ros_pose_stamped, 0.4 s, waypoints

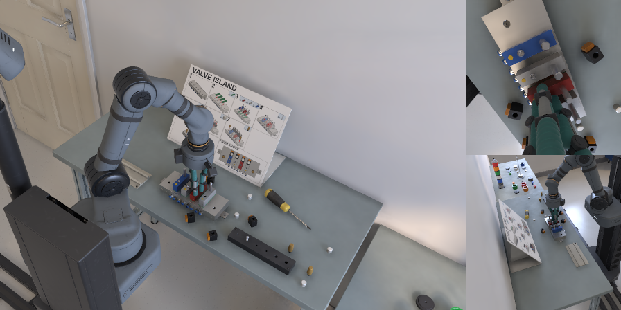R 404 -15 932, 0 0 -100, 95 31 0, 15. Base. Camera -434 -607 2087, 63 35 -69, 55 -83 7
pose: {position: {x: 0.4036, y: -0.0153, z: 0.9316}, orientation: {x: 0.586, y: 0.811, z: 0.000, w: 0.002}}
gripper: {position: 0.0148}
base: {forward: 0.0000, left: 0.0000, turn_left: 0.000}

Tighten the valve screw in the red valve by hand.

pose: {position: {x: 0.4029, y: -0.0147, z: 0.9314}, orientation: {x: 0.458, y: 0.889, z: 0.000, w: 0.001}}
base: {forward: 0.0000, left: -0.0001, turn_left: 0.000}
